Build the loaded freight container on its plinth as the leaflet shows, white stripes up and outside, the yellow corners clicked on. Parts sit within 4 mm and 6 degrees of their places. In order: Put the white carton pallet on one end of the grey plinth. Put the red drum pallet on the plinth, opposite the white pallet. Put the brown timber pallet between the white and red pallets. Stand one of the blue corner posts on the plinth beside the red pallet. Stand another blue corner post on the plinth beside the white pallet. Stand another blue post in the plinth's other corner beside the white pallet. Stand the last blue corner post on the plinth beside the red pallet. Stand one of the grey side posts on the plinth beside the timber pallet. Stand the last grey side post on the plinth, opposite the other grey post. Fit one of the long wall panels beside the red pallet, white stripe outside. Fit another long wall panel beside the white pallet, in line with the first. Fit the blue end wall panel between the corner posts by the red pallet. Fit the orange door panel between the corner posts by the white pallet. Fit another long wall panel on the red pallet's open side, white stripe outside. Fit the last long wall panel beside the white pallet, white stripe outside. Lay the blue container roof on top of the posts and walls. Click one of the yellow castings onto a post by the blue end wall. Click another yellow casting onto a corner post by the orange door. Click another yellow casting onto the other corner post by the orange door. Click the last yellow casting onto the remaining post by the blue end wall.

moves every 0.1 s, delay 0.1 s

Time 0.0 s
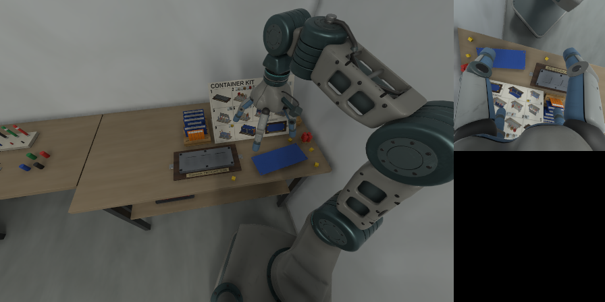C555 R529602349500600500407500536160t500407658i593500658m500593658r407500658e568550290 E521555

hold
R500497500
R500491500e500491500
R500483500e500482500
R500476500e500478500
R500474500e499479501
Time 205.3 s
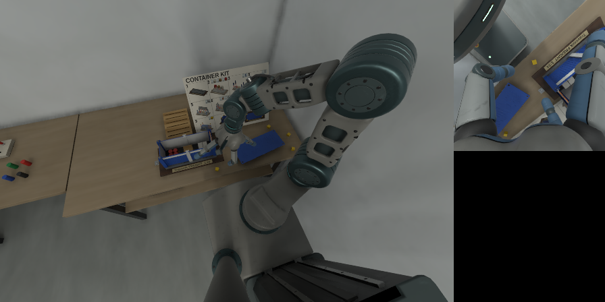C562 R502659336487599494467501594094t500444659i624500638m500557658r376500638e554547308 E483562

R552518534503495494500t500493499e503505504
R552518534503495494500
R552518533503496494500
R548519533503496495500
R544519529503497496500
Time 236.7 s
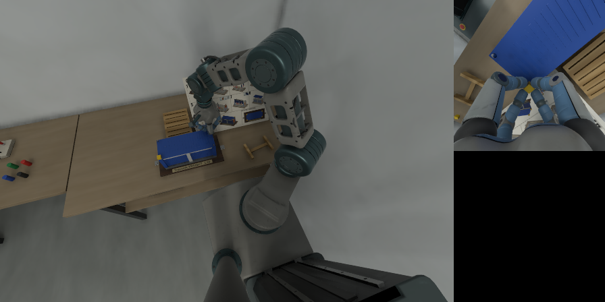C562 R478665370500600499472501596019t500480656i519500656m500518657r481500657e525558334 E483562

Rt500501500
Ri502500501
R500499500
R501490499
R504480499500501500500t500499500m500502500r498500500
R516482498500502500500t500498501i501500500m500503500r497500500
R530492497500504500500t500497501i502500500m500503500
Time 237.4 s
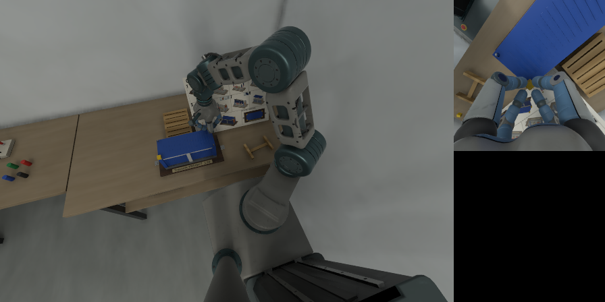C562 R479661370500600500473500596019t500481656i520500657m500519657r481500657e527556332 E483562

R546501496500506500500
R558507495500507500500
R564510494500509500500t500499500m500501500r499500500
R565510493500511500500
R565510493500512499500
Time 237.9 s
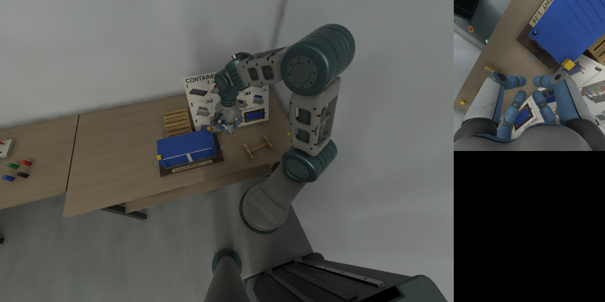C562 R504661367500600500484500599025t500478657i522500657m500522657r478500657e543552325 E483562

R566510493500512499500
R566510494500512500500
R566510493500513500500
R565511493500513499500
R565511493500512499500e524503491
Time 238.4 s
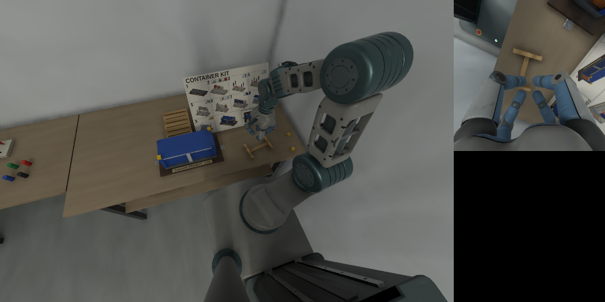C562 R543667363499600500509500600026t500478657i522500657m500522657r477500657e561550315 E483562

R565510493500511500500e525504492
R565510493500510500500e525506495
R562511494500509499500e524507499
R557512495500508499500e523508502
R541514496500505499500
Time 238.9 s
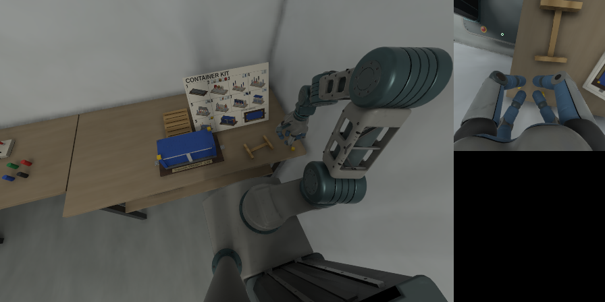C562 R574673360499600500526500596026t500478657i522500657m500522657r477500657e572552313 E483562

R522516498500503499500
R508511499
hold
hold
hold
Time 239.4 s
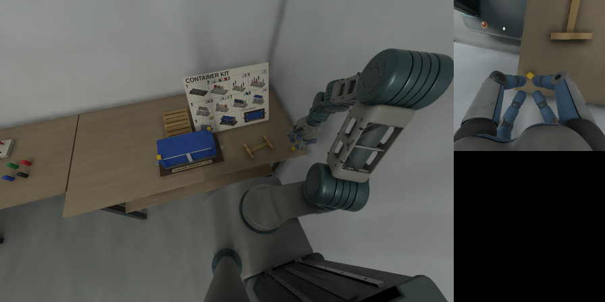C562 R586678358500600500532500595026t500478657i522500657m500522657r477500657e577555316 E483562

hold
hold
R500511501
R500521502
R500528503500501501500
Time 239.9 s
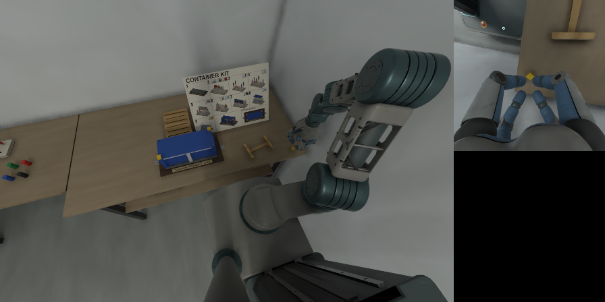C562 R586681359500600500532500595026t500478657i522500657m500522657r477500657e578556318 E483562

R499528502
R500525500
R500519500
R500510500
hold
